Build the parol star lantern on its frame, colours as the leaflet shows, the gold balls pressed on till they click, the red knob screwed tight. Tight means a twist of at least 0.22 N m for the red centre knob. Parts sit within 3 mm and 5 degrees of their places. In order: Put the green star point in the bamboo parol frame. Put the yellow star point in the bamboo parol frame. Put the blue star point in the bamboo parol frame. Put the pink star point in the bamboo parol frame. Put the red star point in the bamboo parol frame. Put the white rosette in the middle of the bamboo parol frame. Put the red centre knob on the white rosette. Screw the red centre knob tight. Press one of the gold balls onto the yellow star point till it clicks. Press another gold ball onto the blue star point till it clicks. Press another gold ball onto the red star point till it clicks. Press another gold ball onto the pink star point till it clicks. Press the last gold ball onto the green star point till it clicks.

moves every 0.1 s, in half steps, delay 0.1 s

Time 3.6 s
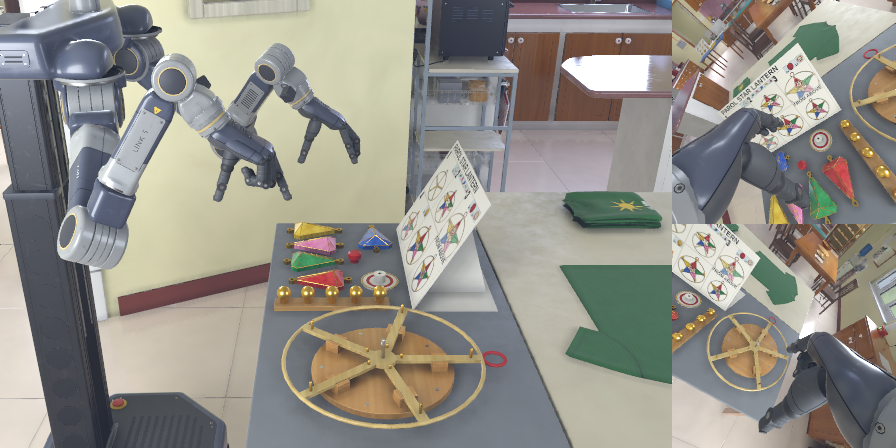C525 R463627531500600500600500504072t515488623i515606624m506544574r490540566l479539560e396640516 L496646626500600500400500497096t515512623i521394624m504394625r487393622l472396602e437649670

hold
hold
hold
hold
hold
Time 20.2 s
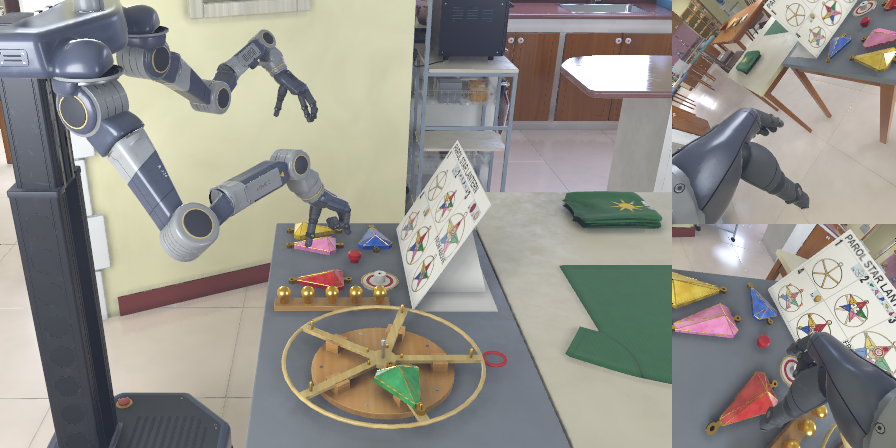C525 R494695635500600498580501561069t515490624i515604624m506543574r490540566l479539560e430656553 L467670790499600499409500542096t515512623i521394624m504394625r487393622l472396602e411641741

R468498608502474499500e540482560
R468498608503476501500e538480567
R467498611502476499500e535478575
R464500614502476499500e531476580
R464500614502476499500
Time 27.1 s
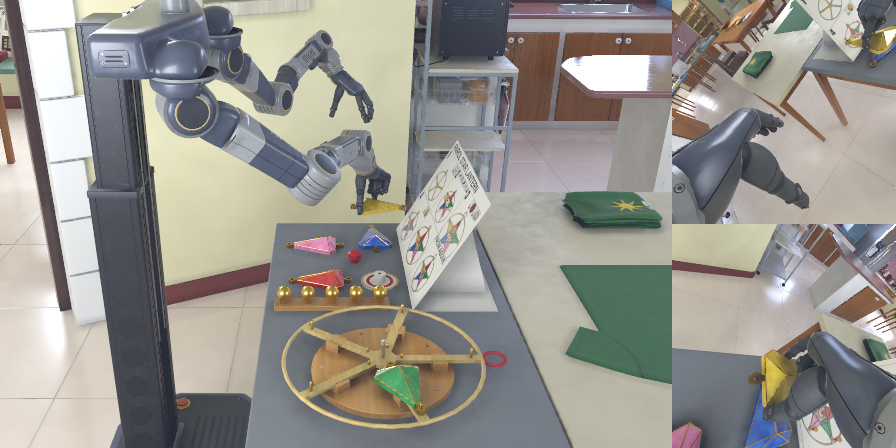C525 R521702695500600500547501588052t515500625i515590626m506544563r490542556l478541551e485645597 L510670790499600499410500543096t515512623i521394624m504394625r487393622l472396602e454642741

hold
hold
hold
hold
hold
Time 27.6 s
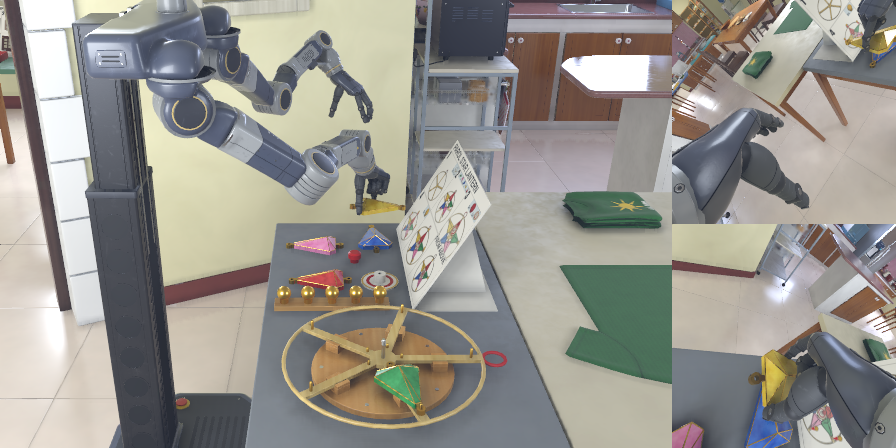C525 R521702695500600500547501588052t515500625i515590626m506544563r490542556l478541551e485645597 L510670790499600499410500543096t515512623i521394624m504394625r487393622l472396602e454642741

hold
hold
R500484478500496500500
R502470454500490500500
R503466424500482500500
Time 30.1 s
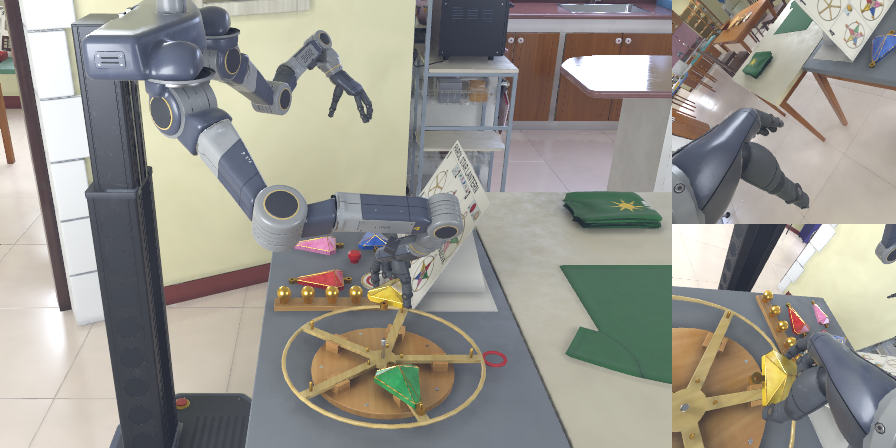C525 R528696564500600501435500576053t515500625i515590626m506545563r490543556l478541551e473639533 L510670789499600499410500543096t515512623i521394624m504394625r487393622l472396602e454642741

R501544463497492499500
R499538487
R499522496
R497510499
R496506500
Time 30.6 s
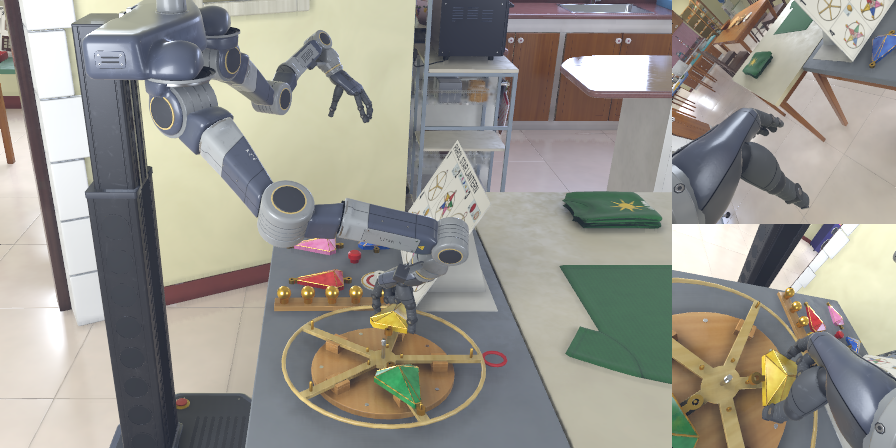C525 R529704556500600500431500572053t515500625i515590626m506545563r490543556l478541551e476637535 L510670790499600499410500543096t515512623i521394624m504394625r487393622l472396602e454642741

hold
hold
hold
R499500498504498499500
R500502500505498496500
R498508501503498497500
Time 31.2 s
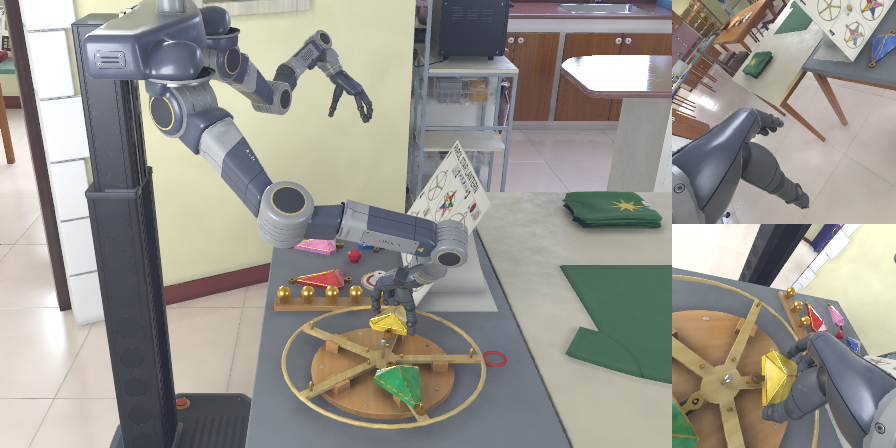C525 R529705556501600501430500571053t515500625i515590626m506545563r490543556l478541551e476638535 L510670789499600499410500543096t515512623i521394624m504394625r487393622l472396602e454642741

R497512499
R497512499
R497512499
hold
hold
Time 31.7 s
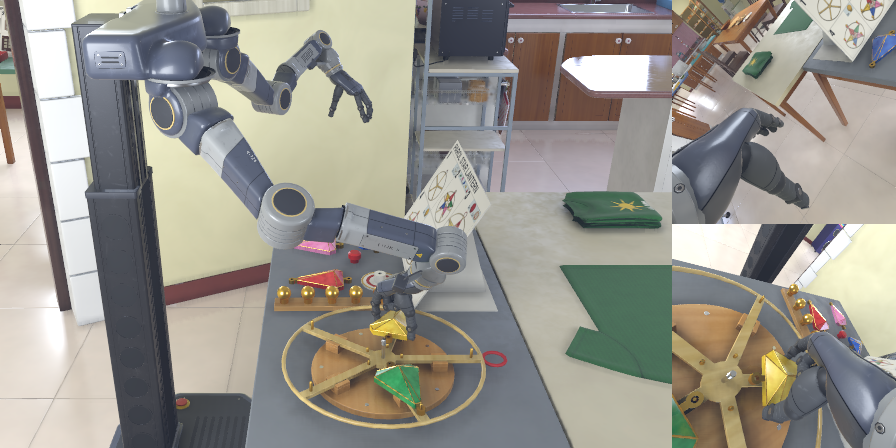C525 R529708556502600502430500571053t515500625i515590626m506545563r490543556l478541551e476639536 L510670789499600499410500543096t515512623i521394624m504394625r487393622l472396602e454642741

hold
R496502500
R496506500
R496510500
R496514501
R498514501
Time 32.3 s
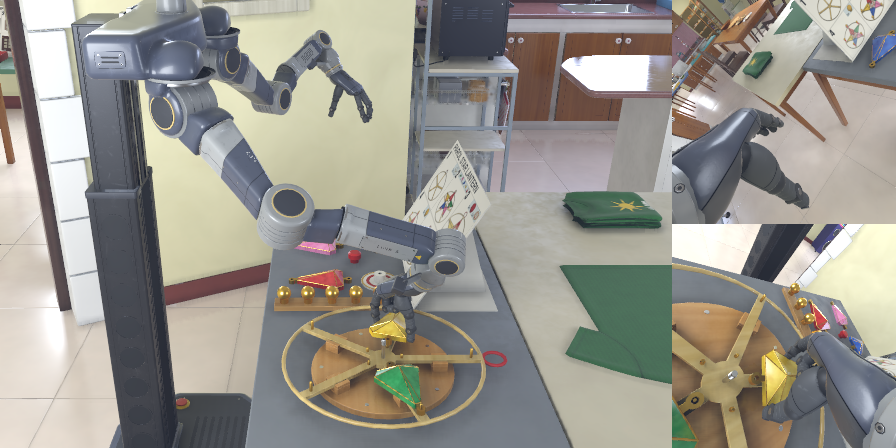C525 R528710556502600502430500571053t515500625i515590626m506545563r490543556l478541551e476640536 L510670789499600499410500543096t515512623i521394624m504394625r487393622l472396602e454642741

R497510499t501522500i502478499
Rt500507501i500492501
Rt500499500i500501500
Rt500498500i500502500
Rt500497500i500503500
Rt500497500i500504500
Rt500492499i500510499m500499505r500498504l500500503
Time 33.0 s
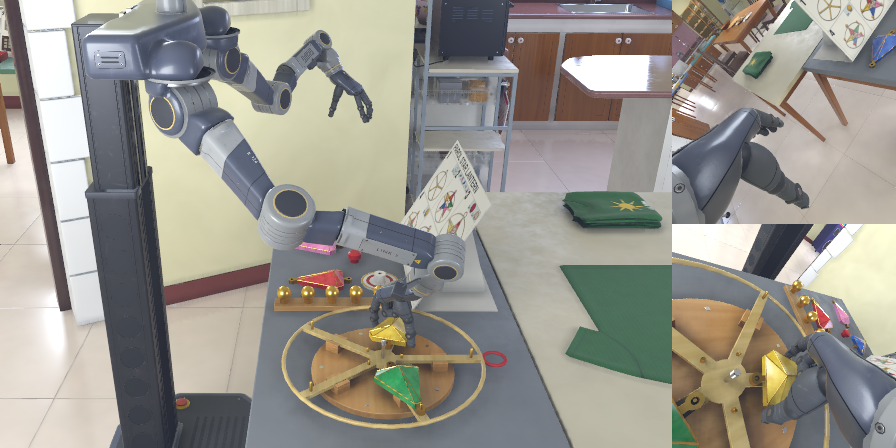C525 R528712556502600502430500571058t515496625i514594626m506545563r490543556l478541551e476640537 L510670789499600499410500543096t515512623i521394624m504394625r487393622l472396602e454642741

Rt500495499m500498507l500499503
Rt500497499i501505499m500498508r500498507l501498506
Rt500499500m500500506l500499503
R498484501500502500500r500500504
R497462503t500499500m500500502r500500502l500500502
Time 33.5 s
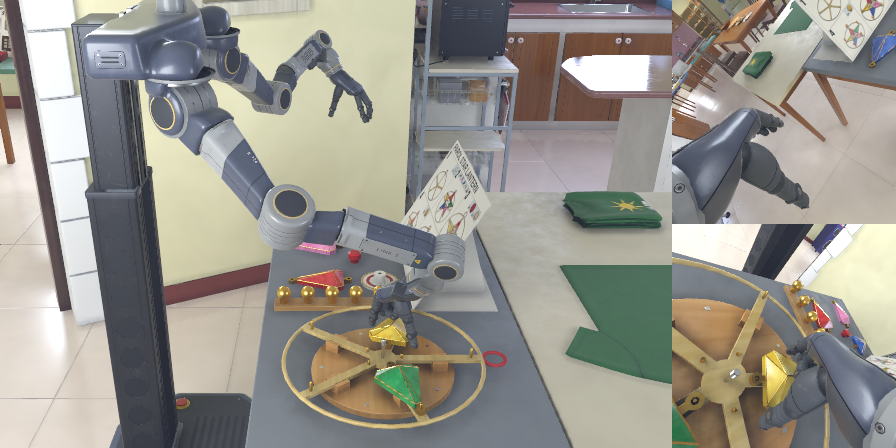C525 R528712557502600502430500571067t515490624i515602625m506543572r490540563l478540556e476640537 L510670789499600499410500543096t515512623i521394624m504394625r487393622l472396602e454642741

R498442522502508499500r500500502
R495428555502520499500m500500501r500500502e483496479
R492438586501534502500l501500501
R492464608499546503500
R493484622501552502500l500500501
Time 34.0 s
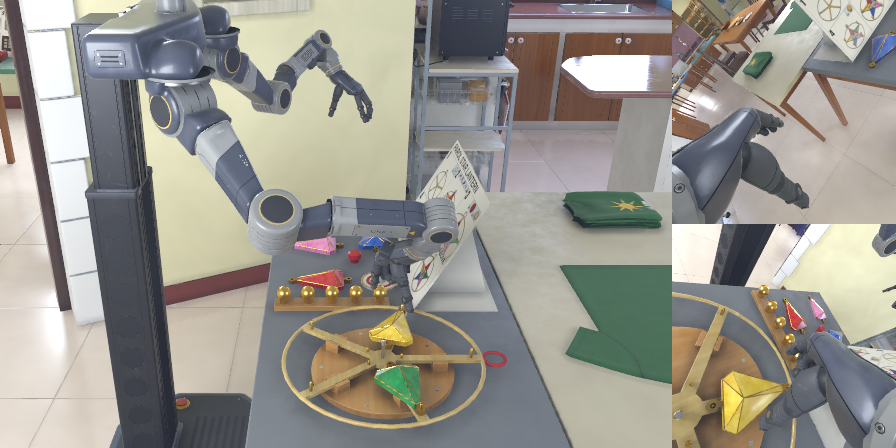C525 R528697571502600501445500583068t515490624i515602625m506544574r490540566l479540558e471640533 L510670789499600499410500543096t515512623i521394624m504394625r487393622l472396602e454641741

R494490626500556500500e479540519
R493496627500556500500e483536522
R492500625502556499500e487536527
R492502625502556499500
R494502626503556501500
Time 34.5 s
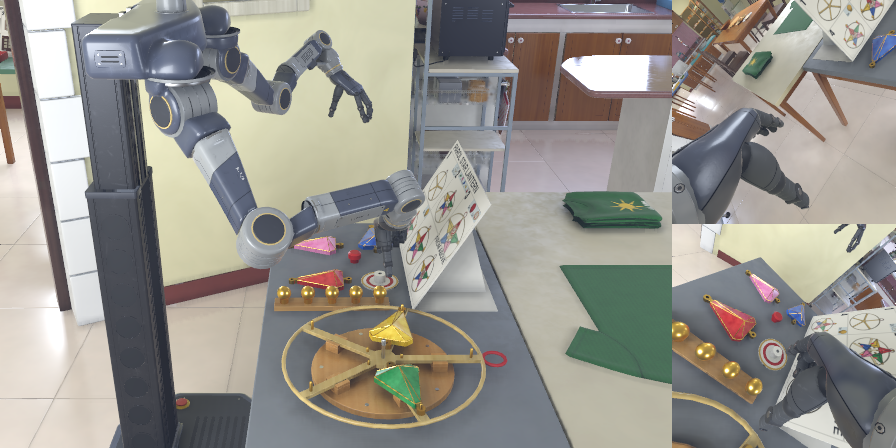C525 R526695605502600500493500600068t515490624i515602625m506544574r490540566l478540559e466651538 L510670790499600499410500543096t515512623i521394624m504394625r487393622l472396602e454642741

R497502627503556501500
R495500628500556500500
R494500626499556498500e530510561
R494502626501556497500e534506573
R496504624502556499500
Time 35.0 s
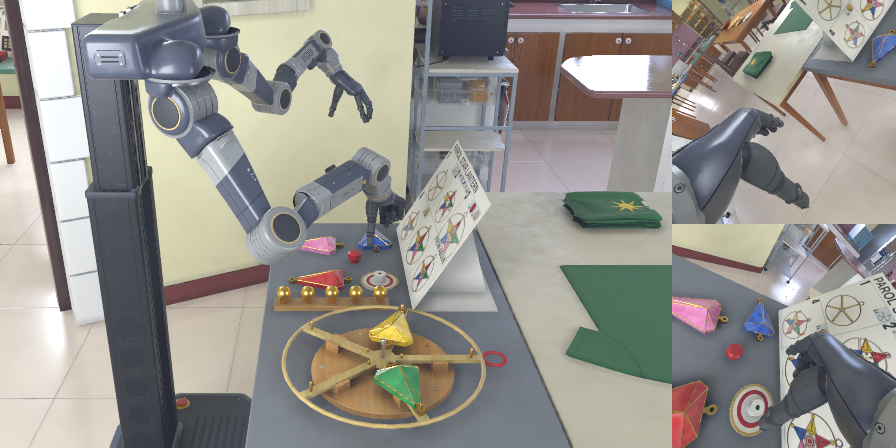C525 R525695640500600499544501590068t515490624i515602625m506544574r490540566l478540559e470657552 L510670790499600499410500543096t515512623i521394624m504394625r487393622l472396602e454642741

R497504623502556499500
R500514618499554498500
R499528610499548498500
R496536585501536497500
R496536553501520497500
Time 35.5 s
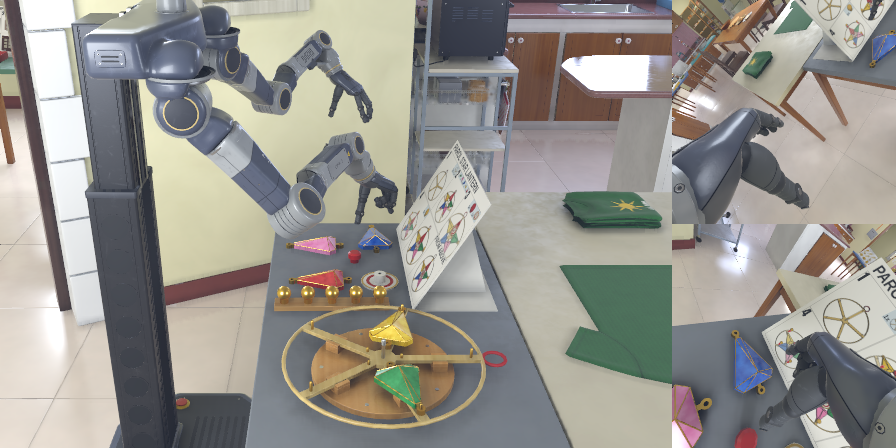C525 R525699672499600500581501559068t515490624i515602625m506544574r490540566l478540559e479656579 L510670790499600499410500543096t515512623i521394624m504394625r487393622l472396602e454642741

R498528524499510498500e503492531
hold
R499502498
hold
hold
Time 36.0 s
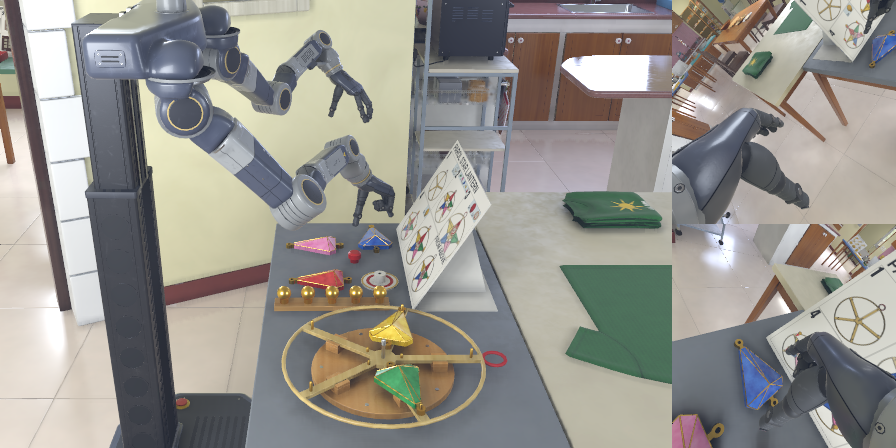C525 R525704677499600500585500553068t515490624i515602625m506544574r490540566l478540559e479655587 L510670789499600499410500543096t515512623i521394624m504394625r487393622l472396602e454642741

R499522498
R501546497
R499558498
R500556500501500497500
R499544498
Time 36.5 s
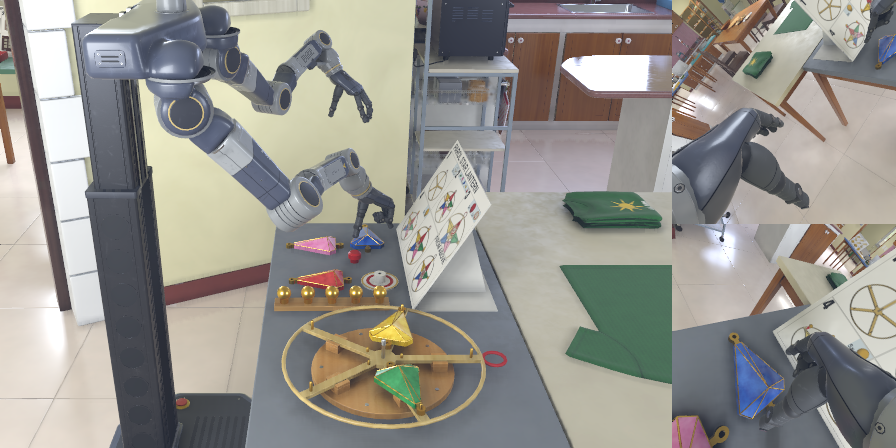C525 R525714678499600500584501554068t515490624i515602625m506544574r490540566l478540559e477656588 L510670790499600499410500543096t515512623i521394624m504394625r487393622l472396602e454642741

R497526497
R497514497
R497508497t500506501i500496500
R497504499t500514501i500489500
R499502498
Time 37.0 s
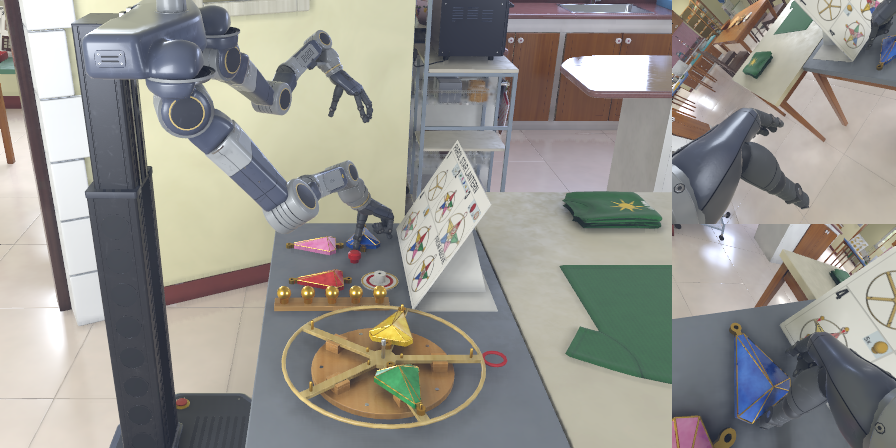C525 R525720677500600500584500554062t515493624i515598626m506544574r490540566l478540559e475658589 L510670790499600499410500543096t515512623i521394624m504394625r487393622l472396602e454642741

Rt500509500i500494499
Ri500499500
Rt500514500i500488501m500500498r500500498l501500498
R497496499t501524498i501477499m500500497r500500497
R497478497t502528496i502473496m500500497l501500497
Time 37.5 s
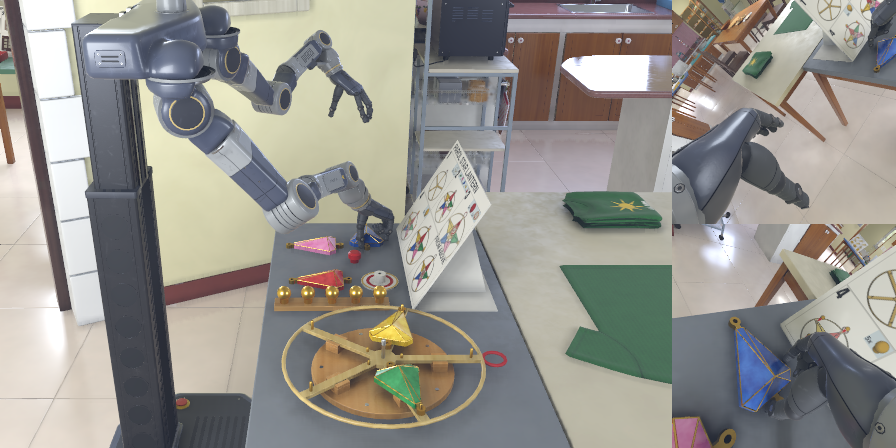C525 R525720678500600500584500554037t515512625i515583626m506544573r490540565l479540558e475658590 L510670790499600499410500543096t515512623i521394624m504394625r487393622l472396602e454642741

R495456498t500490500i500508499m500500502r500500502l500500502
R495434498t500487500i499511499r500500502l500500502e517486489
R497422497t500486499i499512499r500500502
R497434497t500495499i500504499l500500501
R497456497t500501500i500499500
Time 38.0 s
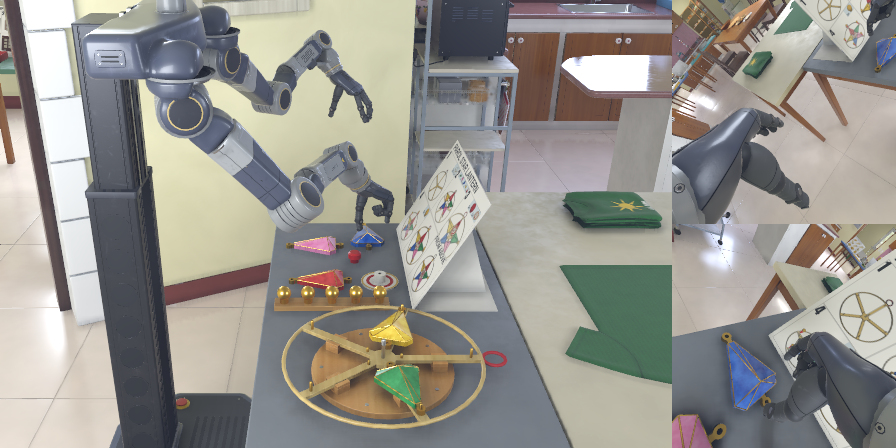C525 R525706677501600501585499553050t515502624i515591625m506544574r490540566l479540559e478656587 L510670790499600499410500543096t515512623i521394624m504394625r487393622l472396602e454642741

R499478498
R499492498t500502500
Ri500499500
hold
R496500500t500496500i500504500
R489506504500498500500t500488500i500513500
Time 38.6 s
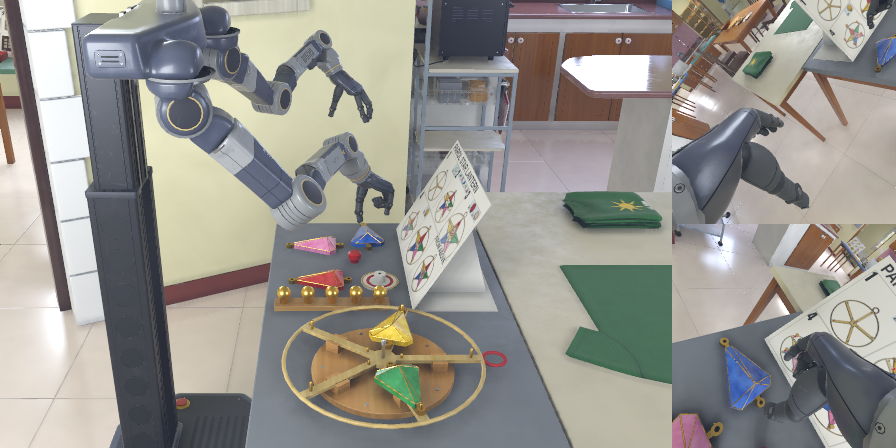C525 R524702677500600500584500554046t515505624i515589625m506544574r490540566l479539560e479655587 L510670790499600499410500543096t515512623i521394624m504394625r487393622l472396602e454642741

R482514509t500485499i500514499
R481518512500498500500
R482522513500496500500
R486532509
R489542504
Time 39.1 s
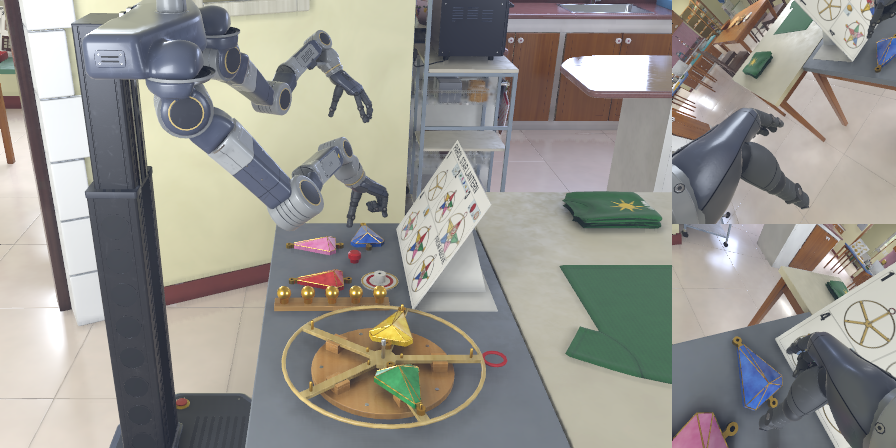C525 R521707681500600500583500556069t515490623i515603624m506544574r490540566l479539560e478656589 L510670790499600499410500543096t515512623i521394624m504394625r487393622l472396602e454642741

R494548500
R497546499
R500536500
R500524500
R499514498e503496503
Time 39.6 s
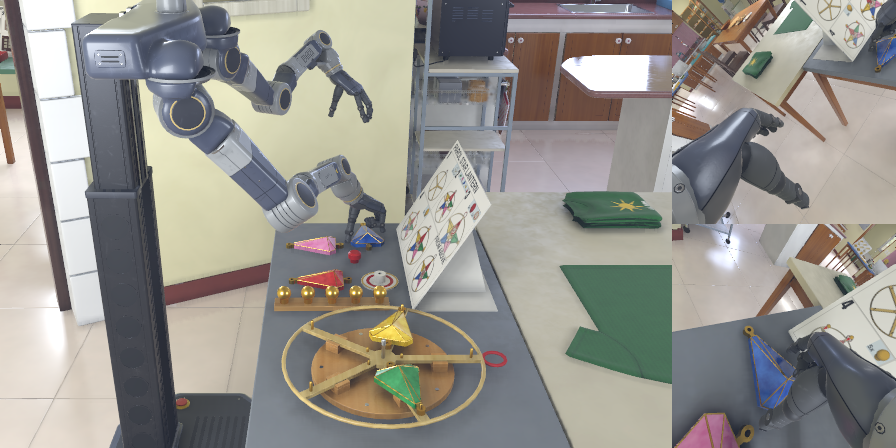C525 R520719681500600500583500556069t515489623i515603624m506544574r490540566l479539560e475658591 L510670790499600499410500543096t515512623i521394624m504394625r487393622l472396602e454642741

R497508499t500508501i500492501
R499504498t500516501i500485501
R499502498t500510502i500491502m500500499
Rt499502500i500498500m501500500
Rt500509501i501489501m500500499r500500499l500500499
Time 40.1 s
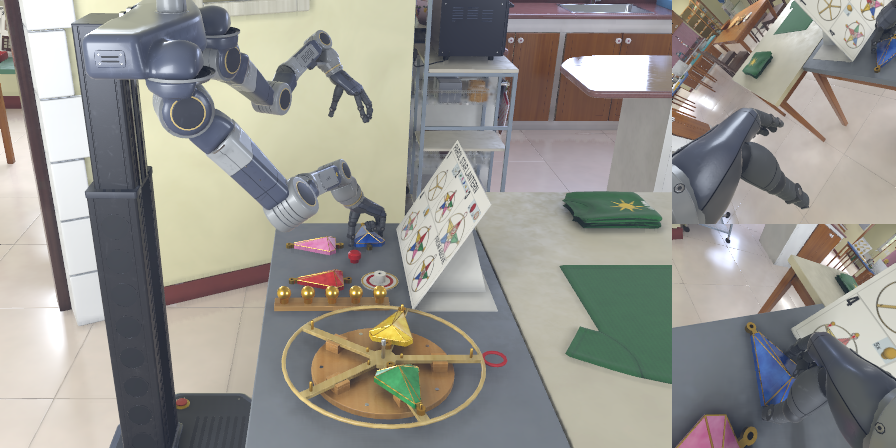C525 R520721681500600500583500556055t515499625i515594626m506544574r490540566l479539560e475658591 L510670790499600499410500543096t515512623i521394624m504394625r487393622l472396602e454642741

Rt501522500i502477500m500500497r500500497l500500497
R497496499t502532499i502469498
R497478497m500500497r500500497l501501497
R499456496m500500497r500500497
R499434498t501530498i502470498m500500497l501501498
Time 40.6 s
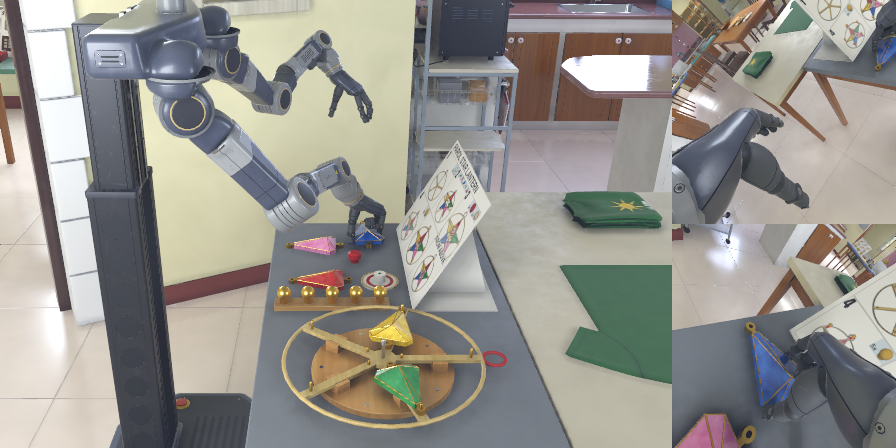C525 R520718681500600500583500556052t516501625i515592626m506544570r490540562l479540556e475658591 L510670790499600499410500543096t515512623i521394624m504394625r487393622l472396602e454642741

R497422499m500500497r500500497l500500498
R497432497
R499454496m500500497r500500497l500500498
R499478498
R499492498m500500497r499501498l500501498e509492501
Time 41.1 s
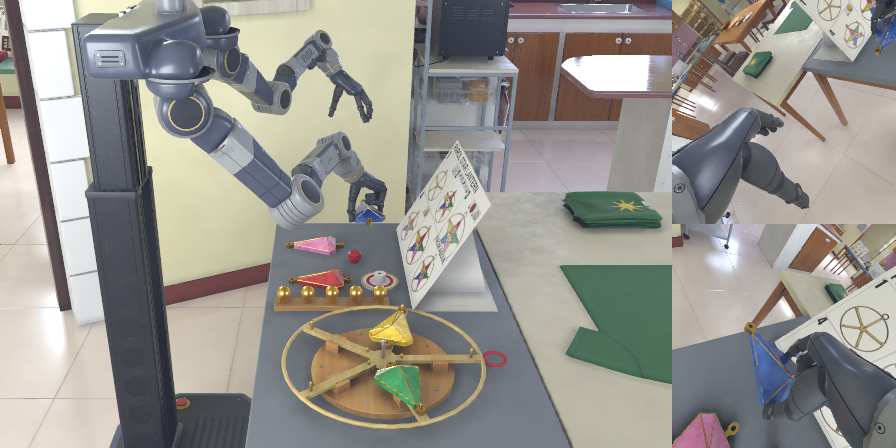C525 R520702681500600500583500556052t515501625i515592626m506544566r491540558l479541553e478656589 L510670790499600499410500543096t515512623i521394624m504394625r487393622l472396602e454642741

hold
hold
R495486481500496500500m500501499r500502499
R493472460500494500500
R495466429500490500500
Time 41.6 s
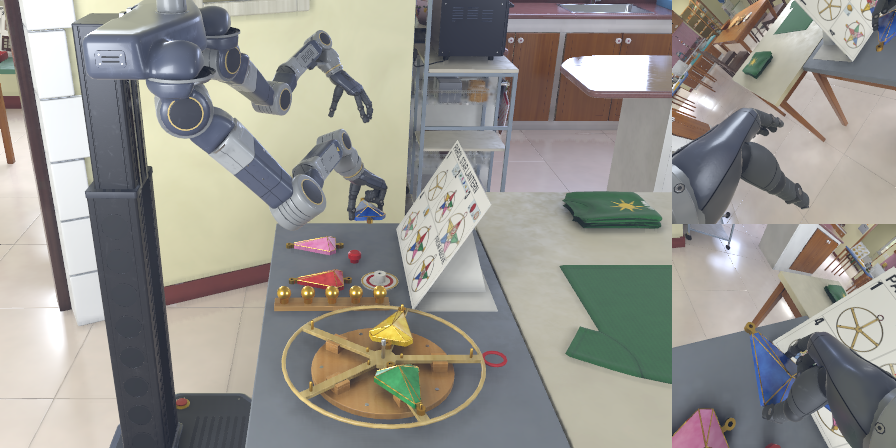C525 R520700679500600500582500557052t515501625i515592626m506544563r490542556l478541551e479655588 L510670790499600499410500543096t515512623i521394624m504394625r487393622l472396602e454642741

R494468404500484500500
R490480388501478502500e465522402
R486492383501476502500e452522401
R484498380500476500500e439522408
R481502377498476501500e429520416
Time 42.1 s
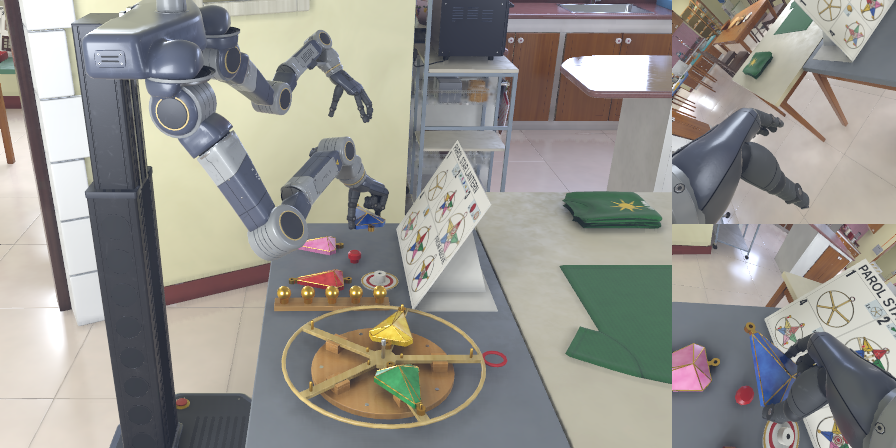C525 R517694651500600501571499570052t515501625i515592626m506545563r490543556l478541551e470661565 L510670789499600499410500543096t515512623i521394624m504394625r487393622l472396602e454642741

R482502379498476501500e429512424
R484500380499478503500e433504429
R486500379499478503500e439494435
R487500381498476501500e444488438
R487498381498476501500
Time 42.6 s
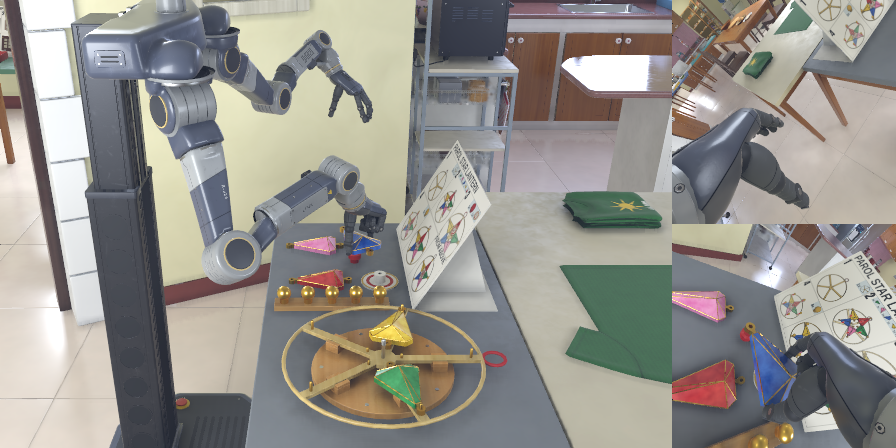C525 R513694619500600501555499584052t515501625i515592626m506545563r490543556l478541551e450664544 L510670790499600499410500543096t515512623i521394624m504394625r487393622l472396602e454642741

R485498382499476503500
R484500380499476503500
R485500377499476503500
R487500376501476502500
R488500378500476500500e477468462
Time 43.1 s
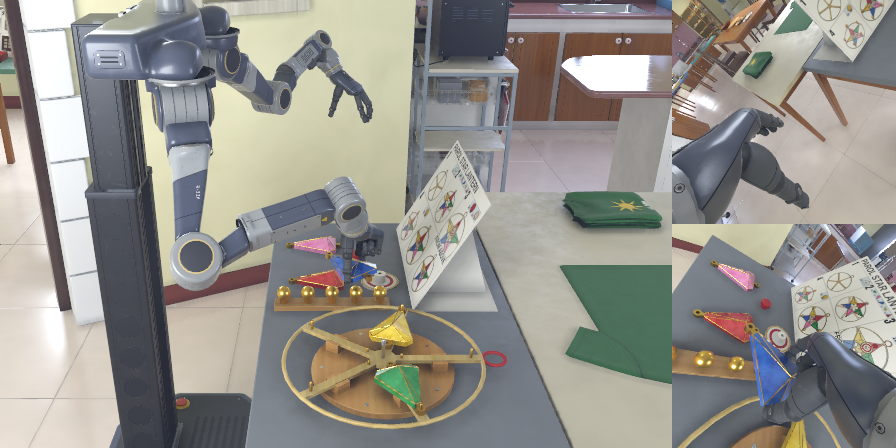C525 R510694587500600500534500594052t515501625i515592626m506545563r490543556l478541551e436660531 L510670790499600499410500543096t515512623i521394624m504394625r487393622l472396602e454642741

R489502380498478501500e484466463
R489502382499478503500e492468467
R489512387501478502500e498472473
R492524394500480500500e503476480
R494538427498488501500e503490492
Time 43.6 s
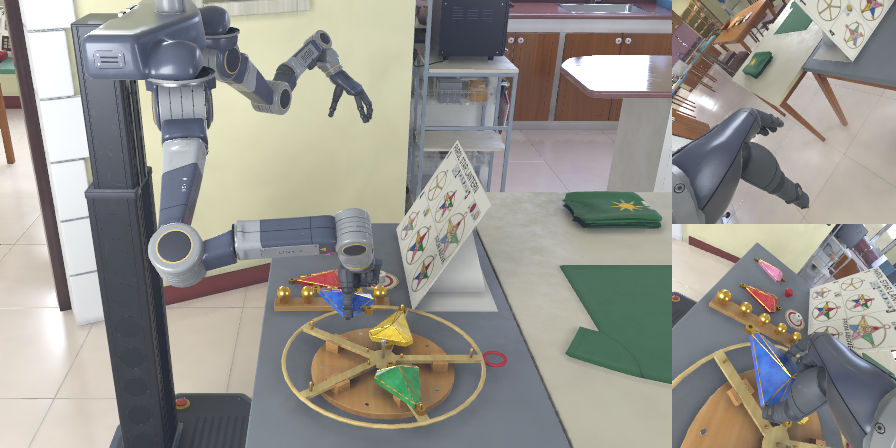C525 R507696556500600501514499599052t515501625i515592626m506545563r490543556l478541551e431652522 L510670789499600499410500543096t515512623i521394624m504394625r487393622l472396602e454642741

R495544465e503502503
R496536491e502506506
R497520499
R498510501
hold
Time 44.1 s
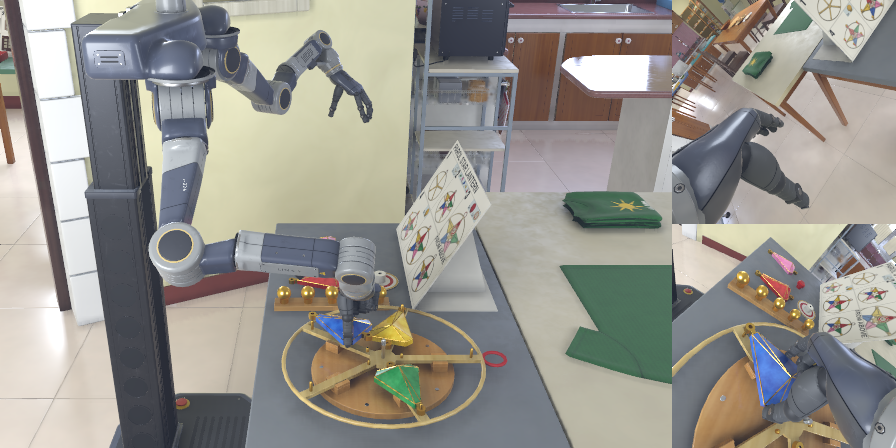C525 R506705549499600500510500599052t515501625i515592626m506545563r490543556l478541551e432651522 L510670789499600499410500543096t515512623i521394624m504394625r487393622l472396602e454641741

hold
R497500499
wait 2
R498500501503498501500
R499502503
R499508503
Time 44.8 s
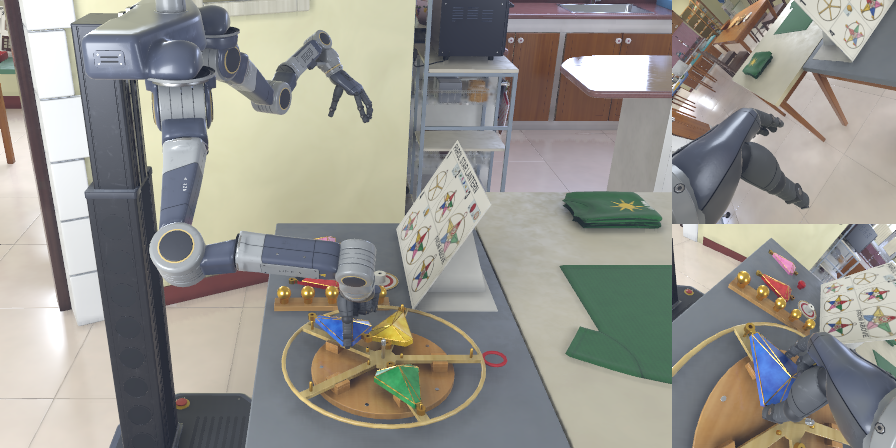C525 R506705549499600500510500600052t515501625i515592626m506545563r490543556l478541551e432652522 L510670789499600499410500543096t515512623i521394624m504394625r487393622l472396602e454641741

R499512503
R498512501
R497510499
R497506499
hold
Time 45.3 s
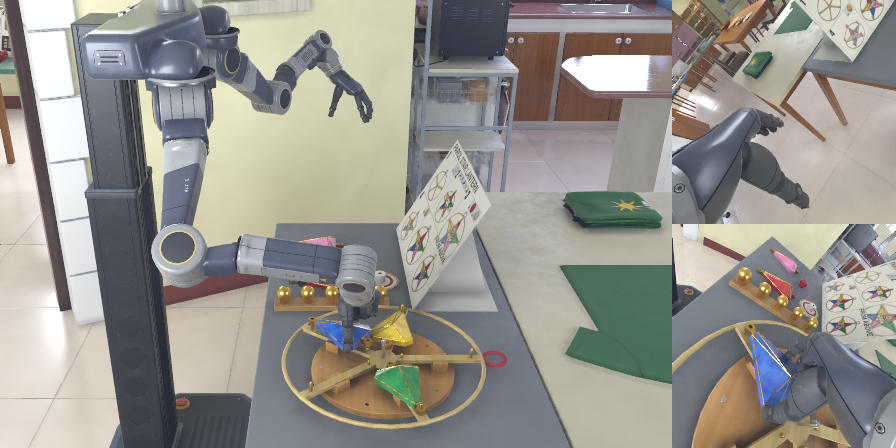C525 R506708549499600501510499600052t515501625i515592626m506545563r490543556l478541551e432652523 L510670789499600499410500543096t515512623i521394624m504394625r487393622l472396602e454641741

hold
hold
R497508499
R497516499
R499516498
R499512498t501523500i501477500
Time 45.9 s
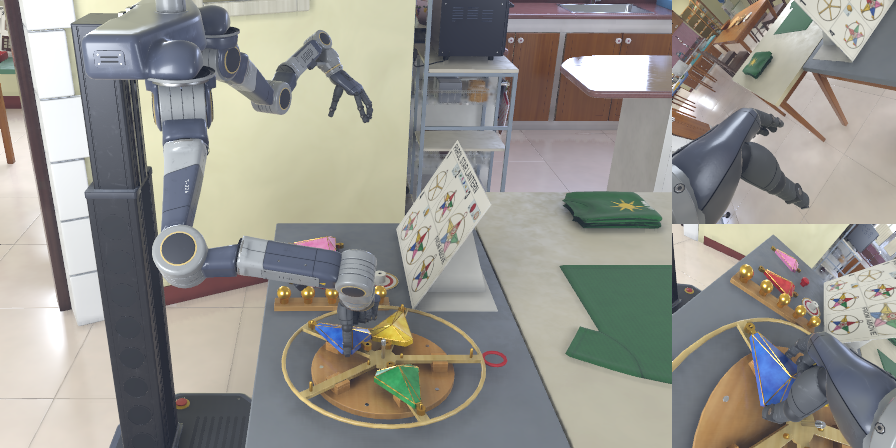C525 R506711549499600501510500600052t515501625i515592626m506545563r490543556l478541551e432653524 L510670789499600499410500543096t515512623i521394624m504394625r487393622l472396602e454641741

Rt500508501i500492501
Rt500499500i500501500
Rt500498500i500502500
Rt500497500i500503500
Rt500496500i500504500
Rt500492499i500508499m500499505r500499502l500499502
Ri500507499m500499506r500498506l500498505
Rm500500506r500500505l500499504
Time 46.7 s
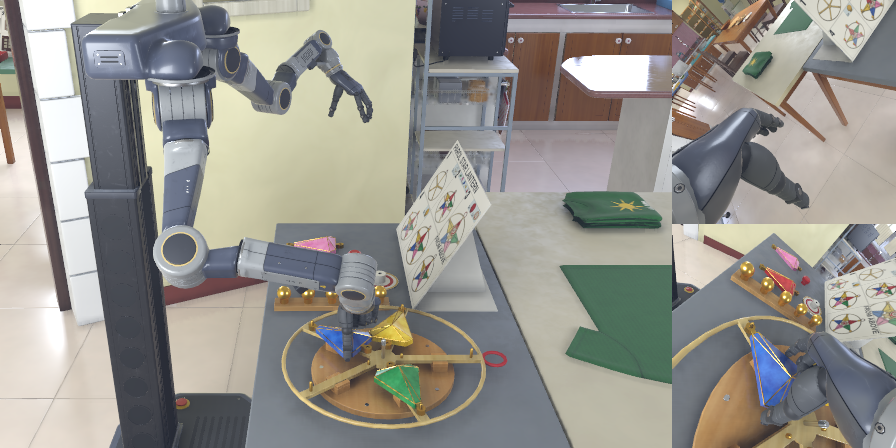C525 R506712549499600501510500600063t515494624i515599625m506544564r490542557l478541552e433654524 L510670789499600499410500543096t515512623i521394624m504394625r487393622l472396602e454641741

Rm500500506r500499503
R498486501m500500505r500500502l500500502
R497466503r500500502
R494446517t500506501i500495501m500500502r500500504l501499503e495488487
R489430545r500499503e496488489
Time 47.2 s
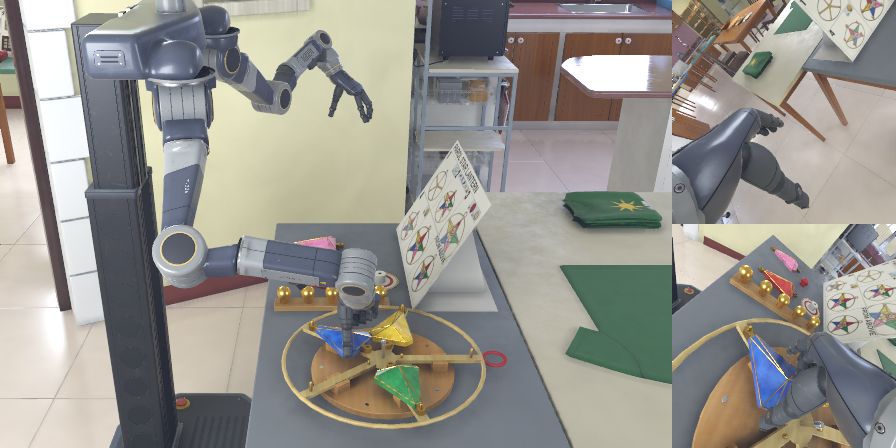C525 R506709550499600501510500600069t515490624i515603624m506544573r490541563l478540557e432653524 L510670789499600499410500543096t515512623i521394624m504394625r487393622l472396602e454641741

R485436574500498500500t499503501e499498498
R485460600t500508501i501493501m500500499r500500499e506510511
R484482615500498500500t500501500i500499500m500499500r500500501e513520518
R483494620500496500500t500507501i500492501m500500499r500500499e520522524
R483498618502496499500t500497499i500503499m500500501r500500501e525522527
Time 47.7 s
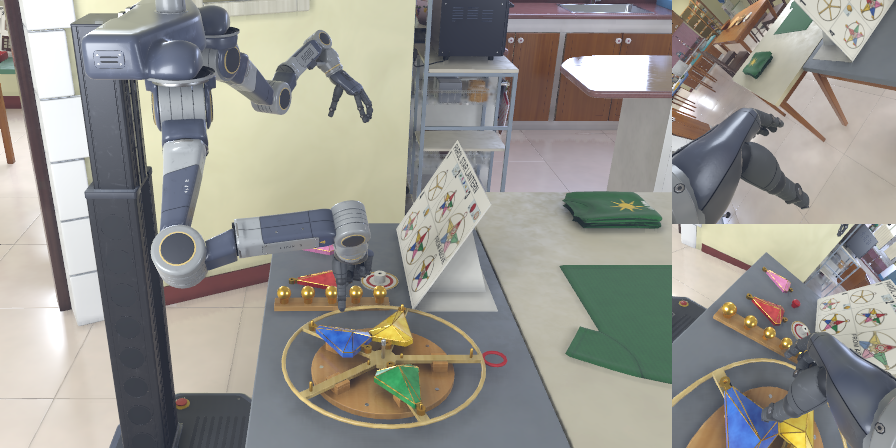C525 R503696571499600500508500600055t515499625i515595626m506543574r490540565l479539559e432654524 L510670789499600499410500543096t515512623i521394624m504394625r487393622l472396602e454642741

R482500616502496499500e530520527
R482500616
R482498616502498499500
R481496614502496499500
R483494613
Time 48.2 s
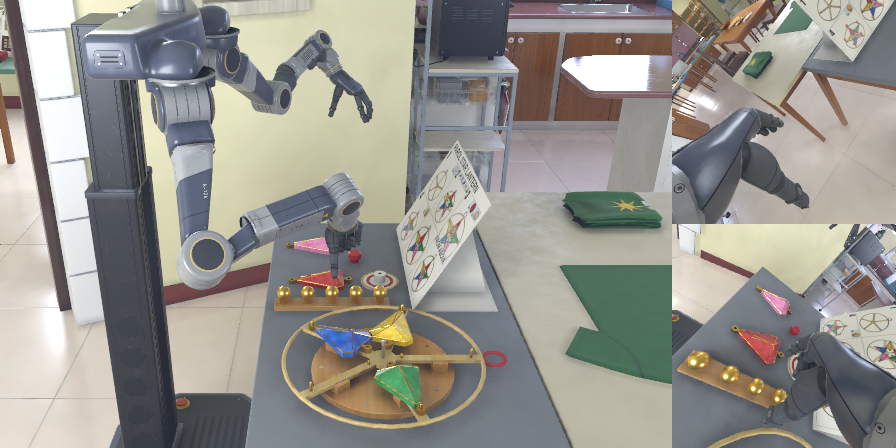C525 R499696604499600500505500600059t515496625i515597625m506543575r490540566l479539559e441660533 L510670789499600499410500543096t515512623i521394624m504394625r487393622l472396602e454642741

R482496616501496497500
R482500616e566504550
R482502616502498499500
R484500615502498499500
R482500616501496497500
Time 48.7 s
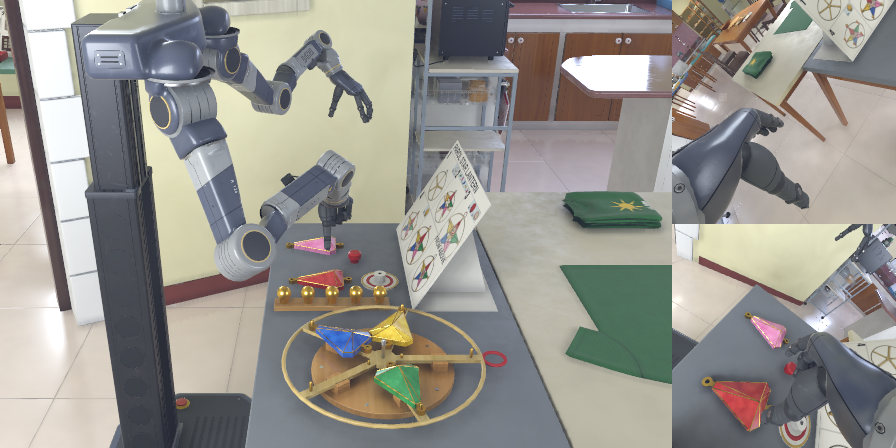C525 R495695636499600500502500600059t515496624i515598625m506543575r490540566l479539559e458662546 L510670790499600499410500543096t515512623i521394624m504394625r487393622l472396602e454642741

R479504613
R478514607501498497500e553488576
R484526598502498499500e541486574
R490534574502498499500
R496534544
